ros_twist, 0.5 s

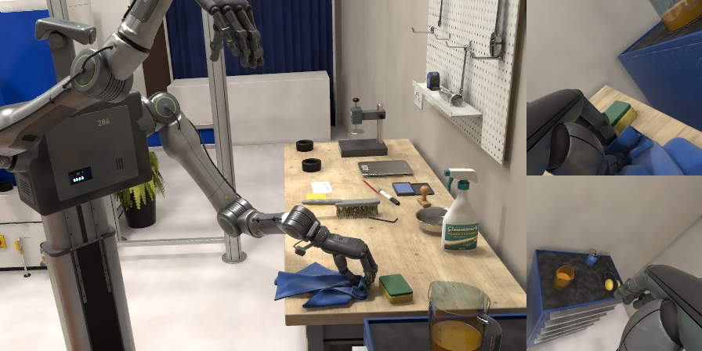R 700 94 689, 0 0 -100, 100 0 0, 114, tips 18 -13 147, 25 124 148, 5 125 149, -15 125 145, -33 123 122. L 776 422 22, 29 17 -94, -82 -47 -34, 0, tips 19 -50 146, 24 -68 149, 5 -65 148, -15 -62 145, -33 -63 130. Camera 1547 -600 836, -70 62 -35, 68 73 -6

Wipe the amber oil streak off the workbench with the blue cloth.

right_twist: {linear: {x: 0.000, y: 0.001, z: 0.000}, angular: {x: 0.00, y: 0.00, z: 0.00}}
right_gripper: {position: 0.114}
right_thumb: {thumb_x: 0.000, thumb_y: 0.000, thumb_z: 0.000}
right_index: {index_x: 0.000, index_y: 0.000, index_z: 0.000}
right_middle: {middle_x: 0.000, middle_y: 0.000, middle_z: 0.000}
right_ring: {ring_x: 0.000, ring_y: 0.000, ring_z: 0.000}
right_little: {little_x: 0.000, little_y: 0.000, little_z: 0.000}
left_twist: {linear: {x: -0.100, y: 0.041, z: -0.001}, angular: {x: 0.00, y: 0.00, z: 0.00}}
left_gripper: {position: 0.000}
left_thumb: {thumb_x: 0.000, thumb_y: 0.000, thumb_z: 0.000}
left_index: {index_x: 0.000, index_y: 0.000, index_z: 0.000}
left_middle: {middle_x: 0.000, middle_y: 0.000, middle_z: 0.000}
left_ring: {ring_x: 0.000, ring_y: 0.000, ring_z: 0.000}
left_little: {little_x: 0.000, little_y: 0.000, little_z: 0.000}
